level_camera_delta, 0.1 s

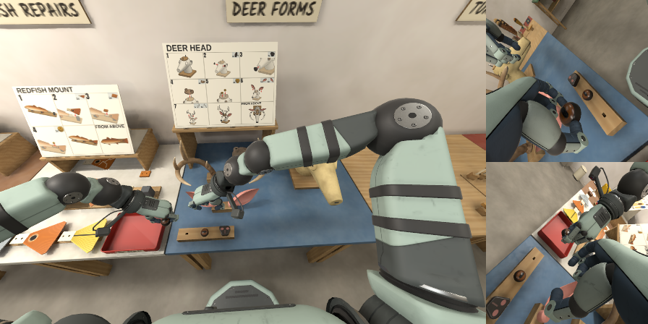R -105 470 223, 0 100 0, -100 0 0, 25, tips 13 14 90, 13 65 91, 5 37 62, -8 34 55. L -252 533 210, 0 100 0, -100 0 -6, 16, tips 15 -20 90, 14 -59 91, 5 -38 54, -9 -36 48. Base. Head -3 48. Camera 687, 0 75 66, 100 0 0

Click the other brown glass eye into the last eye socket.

R481529497500497501501t500500500i500500500m500500501r500500501 L490488501500500500485t500498499i500505499m500500500r500500500
